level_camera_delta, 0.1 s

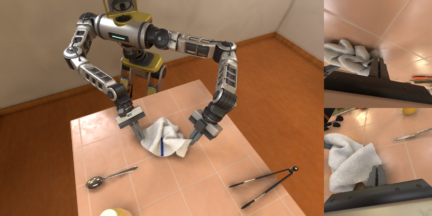R -97 610 287, 42 66 -62, -86 9 -50, 4. L 106 588 256, -46 82 -35, 61 0 -79, 3. Camera 628, -1 81 58, 100 2 0

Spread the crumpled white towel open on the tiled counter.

R499503500501500501496 L500501500500500500497
